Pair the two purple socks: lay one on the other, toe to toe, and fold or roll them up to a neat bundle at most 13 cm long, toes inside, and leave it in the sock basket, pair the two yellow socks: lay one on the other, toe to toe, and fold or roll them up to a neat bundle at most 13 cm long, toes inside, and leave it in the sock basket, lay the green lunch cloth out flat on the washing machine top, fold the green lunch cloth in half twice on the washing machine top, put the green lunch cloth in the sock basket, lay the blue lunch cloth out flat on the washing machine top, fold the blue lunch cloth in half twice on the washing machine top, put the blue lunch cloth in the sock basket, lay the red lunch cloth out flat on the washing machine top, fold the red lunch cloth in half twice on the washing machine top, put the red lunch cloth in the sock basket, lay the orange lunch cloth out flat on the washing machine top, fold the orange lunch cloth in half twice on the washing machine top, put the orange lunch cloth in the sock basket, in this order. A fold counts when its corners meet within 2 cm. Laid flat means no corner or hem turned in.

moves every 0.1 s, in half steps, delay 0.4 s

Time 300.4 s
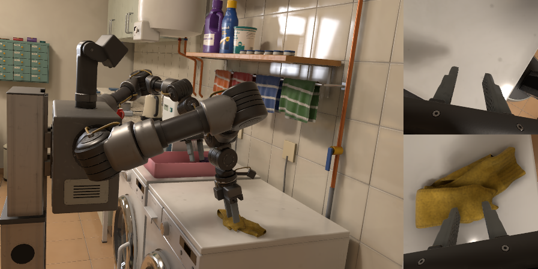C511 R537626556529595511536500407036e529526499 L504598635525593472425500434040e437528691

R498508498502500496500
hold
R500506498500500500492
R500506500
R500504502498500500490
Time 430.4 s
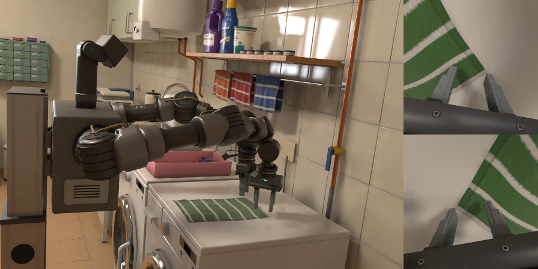C511 R566625584501600503408500540044e523545536 L553625624503600498540500592045e489545630

R498520502 L500520498
R498520502 L500520496
R498518502 L500516496
R498512500 L500512498
hold
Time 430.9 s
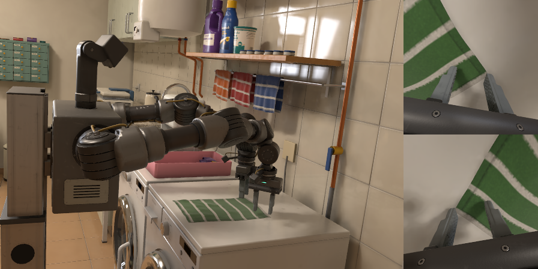C511 R566628584502600503408500540044e524547537 L553629624503600498540500592045e489547630

hold
hold
R498502502500500500493 L500504498500500500492
R496502502500500500490 L498504496500500500490
R496502502
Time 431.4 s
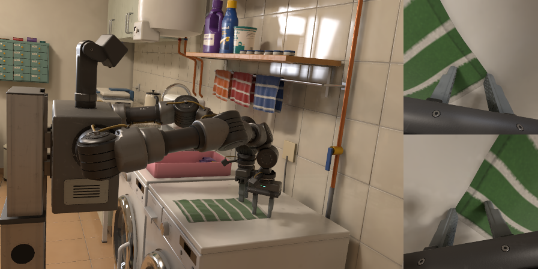C511 R565631585502600503408500540044e524549536 L553631623503600499540500592045e489549630

R498502502500500500493 L498504496500500500490
R496502502 L498504496
R496502502500500500496 L496504496500500502495
R496502502 L498504496
R498502502500500502494 L498504494498500500495
R496502502
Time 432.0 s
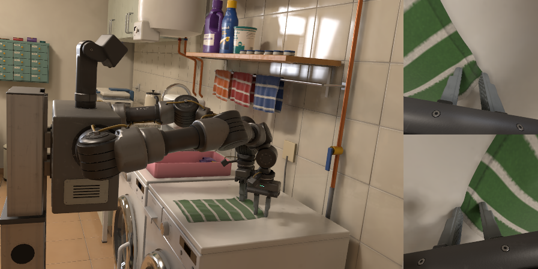C511 R564631585502600503408501540027e524548536 L553631623504600499540500592028e489549631

R496502502500500500496 L498504496500500500495
R496502502 L498504496
R498502500500500500495 L498504494500500500496
R496502502 L498504494
R496502502500500500497 L498504496500500500497
